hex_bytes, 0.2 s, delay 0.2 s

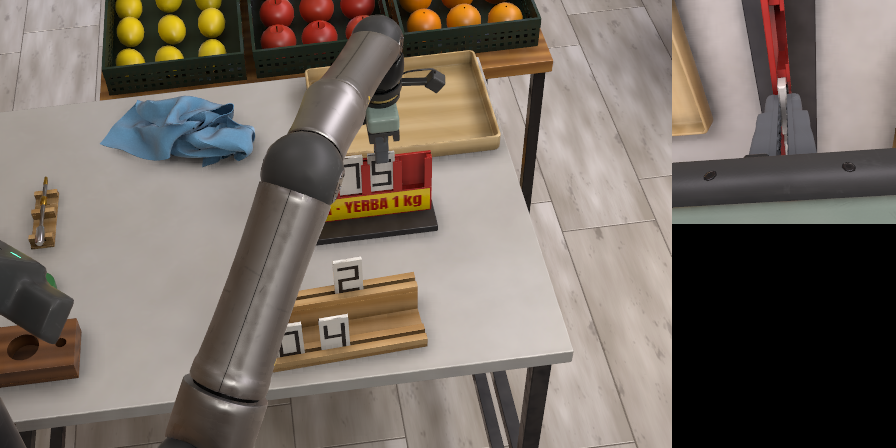R 6 1202 1256, 0 100 0, 11 0 -99, 5. Camera 1356, -4 74 68, 100 6 0

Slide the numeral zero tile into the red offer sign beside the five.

8018017C5800800800BF2
